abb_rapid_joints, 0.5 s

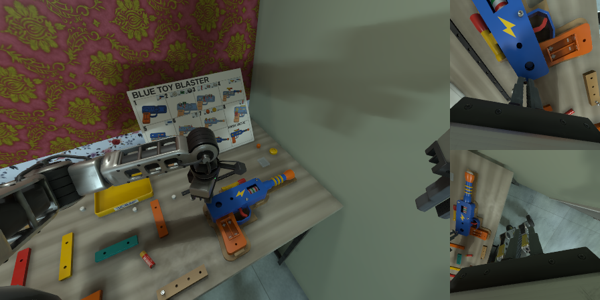R joints -19 126 23 130 -63 70 -117, 322 -269 287, 0 0 -100, -26 -97 0, 15. L joints 47 34 -66 107 -124 97 153, 385 123 68, 0 0 -100, -100 2 0, 8. Torso joints 469. Base. Head 12 45. Camera 120 17 545, 69 15 -71, 21 -98 0
T_ROB_R: MoveAbsJ [-18.6,125.8,22.9,129.7,-62.7,69.5,-117.1], vmax, fine, tool0;
T_ROB_R: g_MoveTo 15.3;
T_ROB_L: MoveAbsJ [46.8,33.8,-65.9,107.4,-124.2,97.1,152.7], vmax, fine, tool0;
T_ROB_L: g_MoveTo 8.3;
Set_torso [469.4];
Set_base [0.0,0.0,0.0];
Set_head [12.1,45.0];

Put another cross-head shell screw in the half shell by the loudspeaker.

T_ROB_L: MoveAbsJ [46.4,33.8,-66.2,106.9,-124.7,96.4,152.4], vmax, fine, tool0;
T_ROB_L: g_MoveTo 7.2;
